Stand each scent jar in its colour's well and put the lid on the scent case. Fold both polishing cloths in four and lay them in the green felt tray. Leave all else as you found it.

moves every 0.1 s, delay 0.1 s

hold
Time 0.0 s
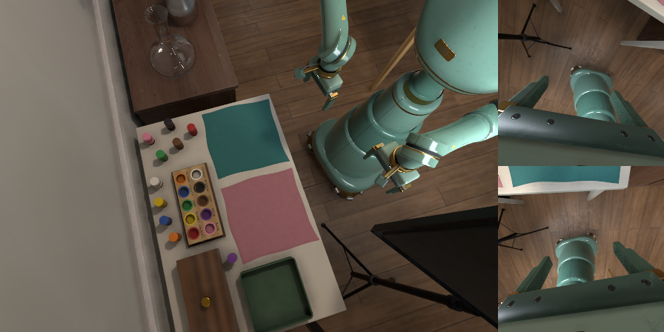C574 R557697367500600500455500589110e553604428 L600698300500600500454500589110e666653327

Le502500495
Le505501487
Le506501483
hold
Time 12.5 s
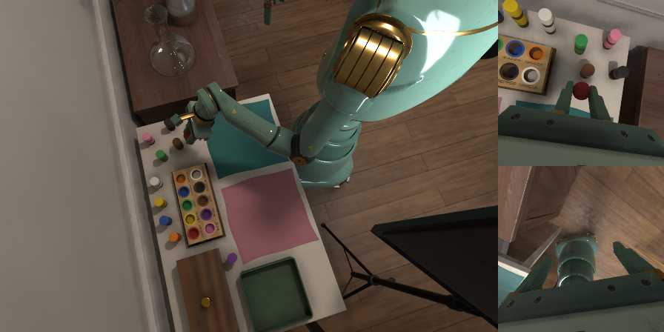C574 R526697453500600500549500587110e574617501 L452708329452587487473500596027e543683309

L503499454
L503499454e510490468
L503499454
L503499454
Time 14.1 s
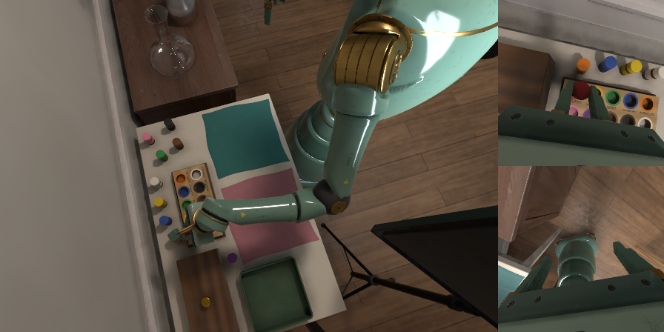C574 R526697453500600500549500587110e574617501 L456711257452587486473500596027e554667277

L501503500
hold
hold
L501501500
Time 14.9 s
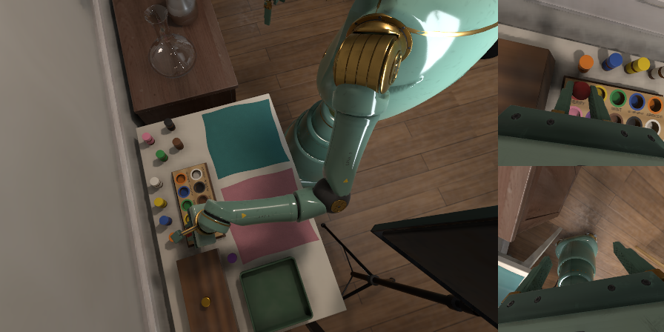C574 R526697453500600500549500587110e574617501 L457714257452587486473501596027e555668278

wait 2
L501500499
L501501498
L500504499
L500506500
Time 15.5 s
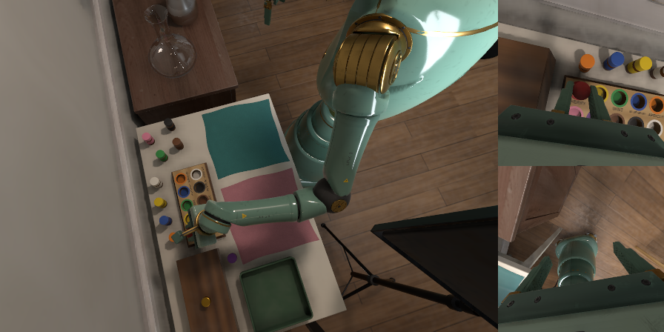C574 R526697453500600500549500587110e574617501 L457715256452587486473501596027e555668278

L500508500
L501508500
L500506500
L500504500
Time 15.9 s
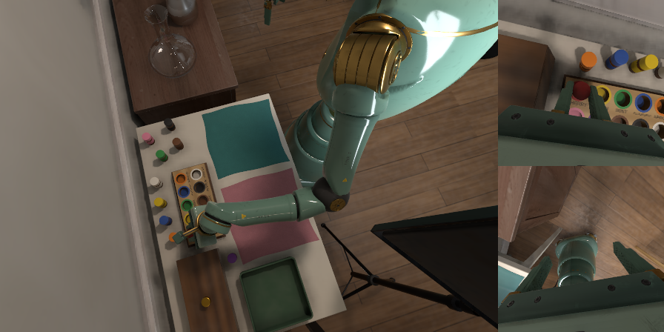C574 R526697453500600500549500587110e574617501 L457718257452587486473501596027e554669279

hold
hold
L501502500500500500514
L501502500500500500509
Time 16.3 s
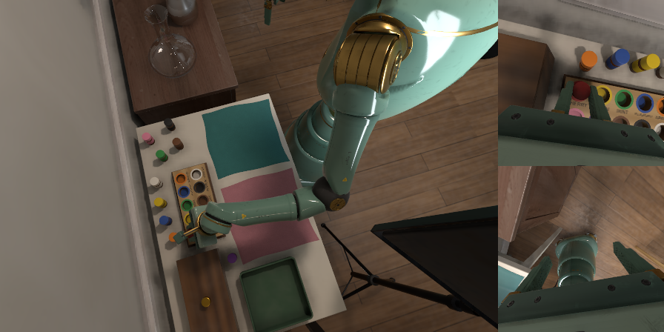C574 R526697453500600500549500587110e574617501 L457719257452586486473501596030e555669279

hold
hold
hold
hold
L500490500
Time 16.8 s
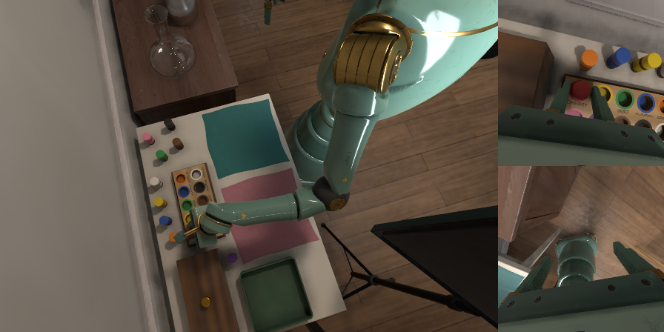C574 R526697453500600500549500587110e574617501 L457719257452586486473501596036e555669279

L499480501
L495475505500500500504
L489476510
L480485517
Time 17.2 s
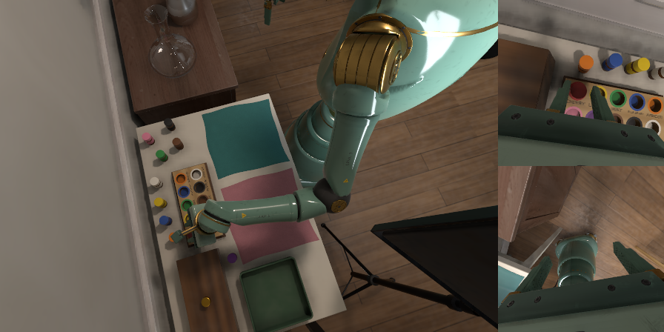C574 R526697453500600500549500587110e574617501 L456711258452586486473501596040e553667277

L472495524
L468499527
L469499528500500500504
L469499527
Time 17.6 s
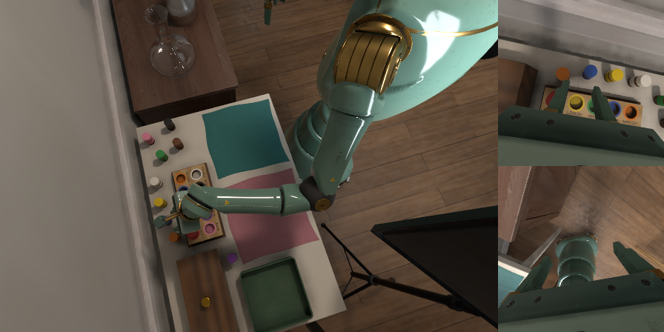C574 R526697453500600500549500587110e574617501 L443709268452587486473501596045e540667281

L470500527
L473504524
L477510520
L487518512
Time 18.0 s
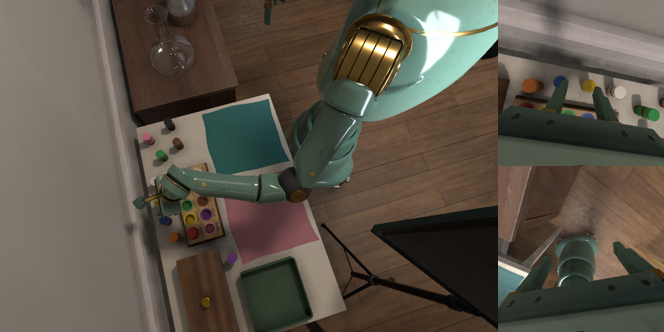C574 R526697453500600500549500587110e574617501 L431710279452587486472501596044e528667287

L496525505501500500504
L500524501
L501518500500500500497
L501509500
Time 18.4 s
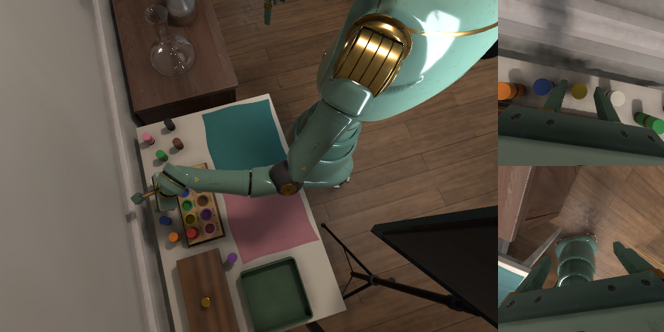C574 R526697453500600500549500587110e574617501 L428720282452587486472500596048e527669290

L501503500
hold
hold
L500499500500501500474
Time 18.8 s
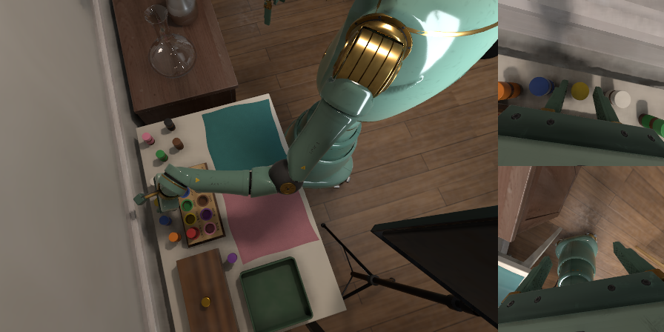C574 R526697453500600500549500587110e574617501 L429721282452587486472500596045e527669290

hold
hold
hold
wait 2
L501490500
